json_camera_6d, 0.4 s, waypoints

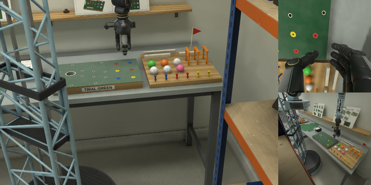R -82 -240 1930, 3 86 52, -13 -51 85, 37, tips 0 -30 175, 30 30 178, 0 30 177, -30 30 177. Base. Camera 832, -3 -87 -50
{"arm": {"position": [-0.082, -0.240, 1.930], "rotation": [-0.992, 0.086, -0.094, -0.125, -0.510, 0.851], "gripper": 0.037, "thumb": [0.000, -0.030, 0.175], "index": [0.030, 0.030, 0.178], "middle": [0.000, 0.030, 0.177], "ring": [-0.030, 0.030, 0.177]}, "base": [0.000, 0.000, 0.000]}

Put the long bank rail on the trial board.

{"arm": {"position": [0.012, -0.270, 1.971], "rotation": [-0.992, 0.087, -0.086, -0.118, -0.501, 0.857], "gripper": 0.027, "thumb": [0.000, -0.023, 0.175], "index": [0.030, 0.024, 0.177], "middle": [0.000, 0.024, 0.177], "ring": [-0.030, 0.024, 0.177]}, "base": [0.000, 0.000, 0.000]}
